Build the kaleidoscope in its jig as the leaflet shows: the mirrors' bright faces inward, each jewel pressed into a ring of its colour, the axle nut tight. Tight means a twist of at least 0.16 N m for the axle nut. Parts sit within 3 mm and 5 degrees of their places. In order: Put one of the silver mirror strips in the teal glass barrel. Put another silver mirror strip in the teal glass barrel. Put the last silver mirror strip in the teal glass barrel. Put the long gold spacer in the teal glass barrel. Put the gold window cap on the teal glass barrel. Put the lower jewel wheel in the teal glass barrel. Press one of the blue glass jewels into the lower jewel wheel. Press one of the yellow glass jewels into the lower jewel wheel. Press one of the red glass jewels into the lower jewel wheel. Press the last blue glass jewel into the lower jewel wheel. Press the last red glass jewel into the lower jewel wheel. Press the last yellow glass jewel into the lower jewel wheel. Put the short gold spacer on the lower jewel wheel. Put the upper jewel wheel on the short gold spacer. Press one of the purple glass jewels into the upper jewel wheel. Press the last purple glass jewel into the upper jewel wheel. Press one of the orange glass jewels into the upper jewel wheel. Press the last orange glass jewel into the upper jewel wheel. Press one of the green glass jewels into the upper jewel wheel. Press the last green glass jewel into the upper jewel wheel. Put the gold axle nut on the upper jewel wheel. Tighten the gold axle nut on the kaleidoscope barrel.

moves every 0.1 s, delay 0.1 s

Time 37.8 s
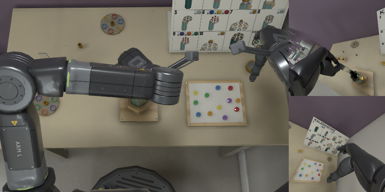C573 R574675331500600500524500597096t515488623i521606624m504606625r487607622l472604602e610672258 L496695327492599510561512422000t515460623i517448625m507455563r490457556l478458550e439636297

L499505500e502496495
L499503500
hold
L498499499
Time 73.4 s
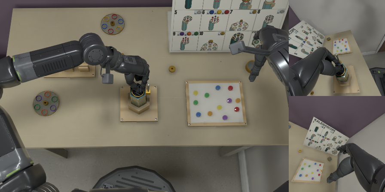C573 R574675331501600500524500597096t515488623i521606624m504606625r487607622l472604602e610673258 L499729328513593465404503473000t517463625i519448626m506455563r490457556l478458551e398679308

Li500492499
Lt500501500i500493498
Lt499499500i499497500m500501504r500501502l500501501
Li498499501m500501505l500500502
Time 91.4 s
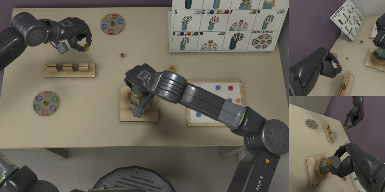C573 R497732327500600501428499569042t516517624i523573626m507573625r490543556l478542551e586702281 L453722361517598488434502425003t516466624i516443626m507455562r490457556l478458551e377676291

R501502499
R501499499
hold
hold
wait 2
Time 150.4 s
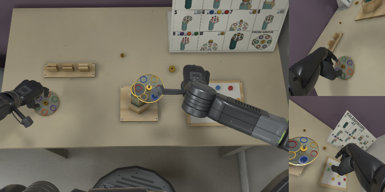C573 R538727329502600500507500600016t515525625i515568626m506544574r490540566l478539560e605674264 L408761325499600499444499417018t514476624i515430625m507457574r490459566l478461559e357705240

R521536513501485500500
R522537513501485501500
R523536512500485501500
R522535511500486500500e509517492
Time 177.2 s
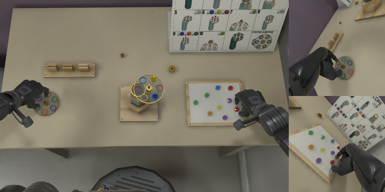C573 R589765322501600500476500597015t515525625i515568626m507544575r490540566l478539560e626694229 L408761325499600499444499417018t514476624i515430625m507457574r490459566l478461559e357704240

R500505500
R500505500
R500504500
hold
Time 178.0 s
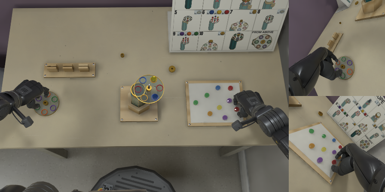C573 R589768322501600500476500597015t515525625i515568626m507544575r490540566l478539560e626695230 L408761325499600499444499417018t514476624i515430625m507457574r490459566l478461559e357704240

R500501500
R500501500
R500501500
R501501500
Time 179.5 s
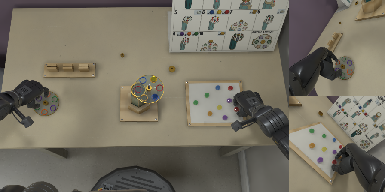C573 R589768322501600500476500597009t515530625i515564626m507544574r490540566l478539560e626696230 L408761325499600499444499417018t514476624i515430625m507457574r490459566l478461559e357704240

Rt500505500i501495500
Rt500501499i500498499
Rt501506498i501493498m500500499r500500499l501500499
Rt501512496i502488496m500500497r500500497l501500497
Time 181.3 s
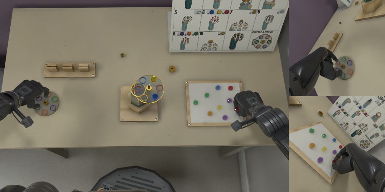C573 R589768322501600500476500597004t515533624i516560625m507544564r490541557l479541552e626695230 L408761325499600499444499417018t514476624i515430625m507457574r490459566l478461559e357704240

R501484500r500501499
R496478501
R490473502500501500500
R485470502500502499500
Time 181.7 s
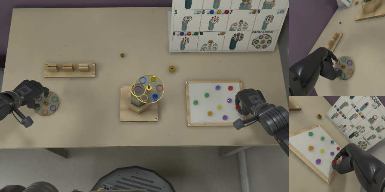C573 R588762322501600500476500597004t515533624i516560625m507545563r490542556l478542551e626694229 L408761325499600499444499417018t514476624i515430625m507457574r490459566l478461559e357704240

R482469502
R480470503500501500500
R478472503500502501500
R476474503
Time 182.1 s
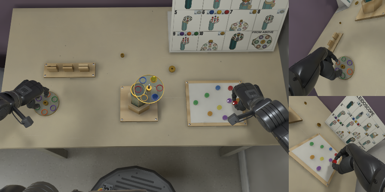C573 R581749323501600501479500598004t515533624i516560625m507545563r490543556l478542551e625690231 L408761325499600499444499417018t515476624i515430625m507457574r490459566l478461559e357704240

R476476502500502500500
R473478502e494487516
R471480502500501500500
R470482503500501500500
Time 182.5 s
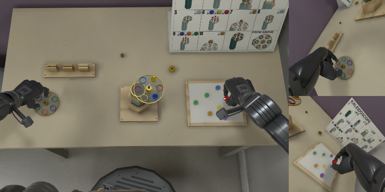C573 R569738324501600501481499598004t515533624i516560625m507545563r490543556l478542551e623685238 L408760325499600499444499417018t514476624i515430625m507457574r490459566l478461559e357703240

R470483503499502500500
R470482503
R469481503500501500500
R470482502500501500500e487485522
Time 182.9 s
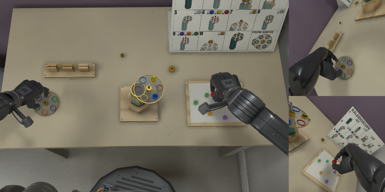C573 R558732325501600500483500599004t515533624i516560625m507545563r490543556l478542551e619682245 L408761325499600499444499417018t515476624i515430625m507457574r490459566l478461559e357703240

R470482502500502500500 Le500504499
R470482502
R470479503501501500500
R470485502500501500500
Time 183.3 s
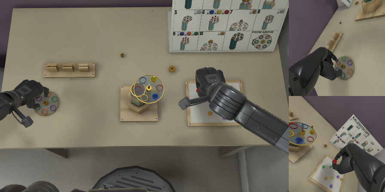C573 R543723326501600500485500599004t515533624i516560625m507545563r490543556l478542551e611674256 L408760326499600500444499417018t514476624i515430625m507457574r490459566l478461559e357704240

R469485503500502501500
R469489502
R468493502500502500500
R467498502
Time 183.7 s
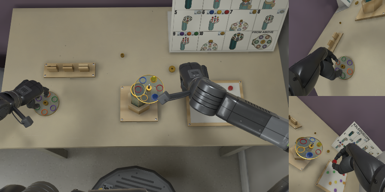C573 R531718327501600500487500599004t515533624i516560625m507545563r490543556l478542551e605670263 L408761326499600499444499417018t514476624i515430625m507457574r490459566l478461559e357704240

R466501501500502500500
R472506500
R481511500
R491514500
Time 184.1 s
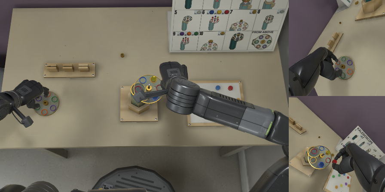C573 R516720327501600500490500599004t515533624i516560625m507545563r490543556l478542551e593668273 L408761326499600499444499417018t514476624i515430625m507457574r490459566l478461559e357704240

R497514499
R500509499
hold
R501500499
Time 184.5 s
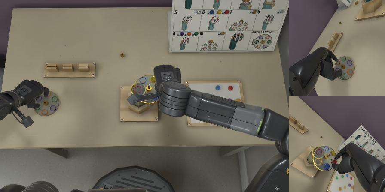C573 R515724327501600500490500599004t515533624i516560625m507545563r490543556l478542551e592670274 L408761326499600499444499417018t515476624i515430625m507457574r490459566l478461559e357704240

hold
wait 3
R502499499
hold
hold
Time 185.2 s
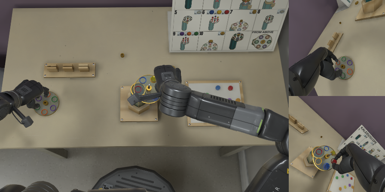C573 R515725327501600500490500599004t515533624i516560625m507545563r490543556l478542551e593671274 L408761326499600499444499417018t514476624i515430625m507457574r490459566l478461559e357704240

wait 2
R500500501
R500501502
R500501502
R500500501
hold
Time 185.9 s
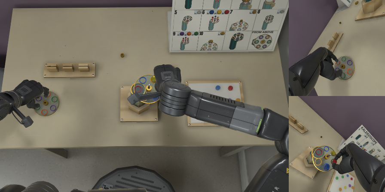C573 R515725328501600500490500599004t515533624i516560625m507545563r490543556l478542551e592671274 L408761326499600499444499417018t515476624i515430625m507457574r490459566l478461559e357704240

R501500500
R501501500
hold
R501501499
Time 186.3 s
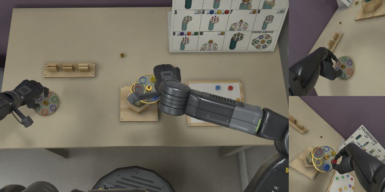C573 R515726328501600500490500599004t515533624i516560625m507545563r490543556l478542551e592671274 L408761325499600499444499417018t515476624i515430625m507457574r490459566l478461559e357704240

hold
R501501499
Rt503514496
R501501499
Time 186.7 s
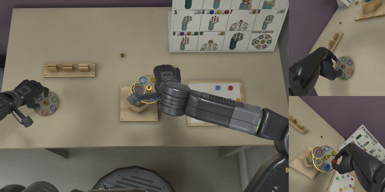C573 R515726328501600500490500599004t515533624i516560625m507545563r490543556l478542551e592671275 L408761326499600499444499417018t515476624i515430625m507457574r490459566l478461559e357704240

hold
hold
R501501500
hold
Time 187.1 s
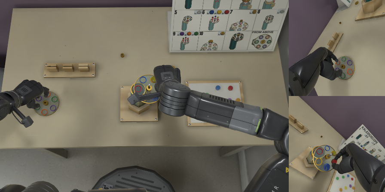C573 R515727328501600500490500599004t516533624i516560625m507545563r490543556l478542551e592672275 L408761325499600499444499417018t515476624i515430625m507457574r490459566l478461559e357704240

R501499499
hold
hold
hold
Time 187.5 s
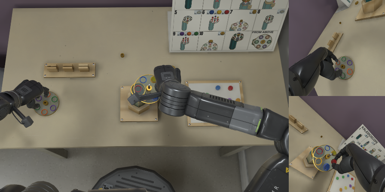C573 R515727328501600500490500599004t517533624i516560625m507545563r490543556l478542551e592672274 L408761326499600499444499417018t515476624i515430625m507457574r490459566l478461559e357704240

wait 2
Rt501514496i502487496
R500499500t501507498i501494498
R500498500t500499500i500500499
Ri500501500
R501497499t501498500i500501500
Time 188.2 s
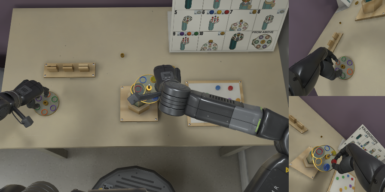C573 R515726328501600500490500599005t516532624i516560625m507545563r490543556l478542551e592672275 L408761326499600499444499417018t515476624i515430625m507457574r490459566l478461559e357704240

R501495499t501498500i500502500
R501492499t500497500i499502500
R501491500i499503500m500500502r500499501l500499501
R501492500m500500504r500497503l501498503
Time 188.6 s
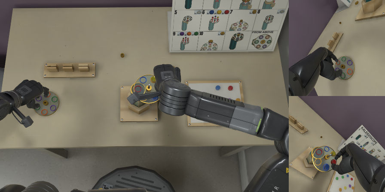C573 R515725328501600500490500599009t517530624i516563625m507545563r490543556l478542551e592671274 L408761326499600499444499417018t514476624i515430625m507457574r490459566l478461559e357704240

R501495499t499499500m500500505r500498506l500498505
Rt499500500m499499507
Rr500500503
Rt499500500m500501503r500500502l501500502
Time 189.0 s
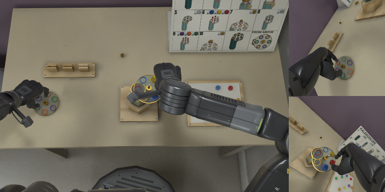C573 R515723328501600500490500599012t516528624i515565625m507544568r490540561l478539555e592670274 L408761325499600499444499417018t515476624i515430625m507457574r490459566l478461559e357704240

R501498500t500498500i500503500m500500502r500500502
R501491500t500498500m500500502r500500502
R503485500501502500500t500498500m500500502r500500502l500500502
R512487502501507500500m500500502r500500502
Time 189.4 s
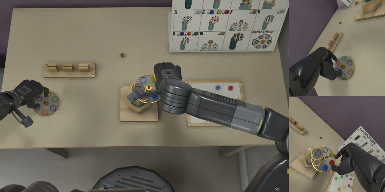C573 R515722328501600500490500599014t515527624i515567625m506544572r490540564l479539557e592669274 L408761326499600499444499417018t515476624i515430625m507457574r490459566l478461559e357704240

R522493504500512500500r500500502l500500502
R528498505500516500500
R528500506500516500500
R529503506500517500500
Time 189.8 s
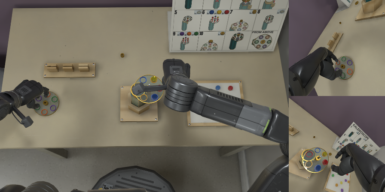C573 R524718330501600501508499600015t515526624i515568625m506544574r490540566l479539559e595668271 L408761325499600499444499417018t515476624i515430625m507457574r490459566l478461559e357704240

R530506506500516500500
R531512506500514500500
R533516507500511500500
R534522508500509500500
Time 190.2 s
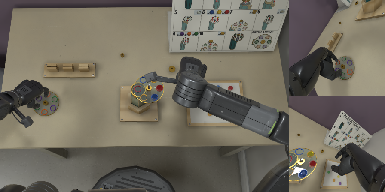C573 R534721333501600500527500596015t515526624i515568625m506544574r490540566l479539560e598669269 L408761326499600499444499417018t514476624i515430625m507457574r490459566l478461559e357704240

R535525508500509500500
R536526508500509500500
R536526508501509499500
R535526507501509499500
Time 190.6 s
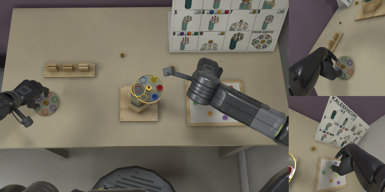C573 R549731337501600500540500592015t515526624i515568625m506544574r490540566l479539560e603675266 L408761326499600499444499417018t514476624i515430625m507457574r490459566l478461559e357704240

R534527507500509500500e508512494
R535527508500509500500
R535526508501509500500
R531529506500508500500
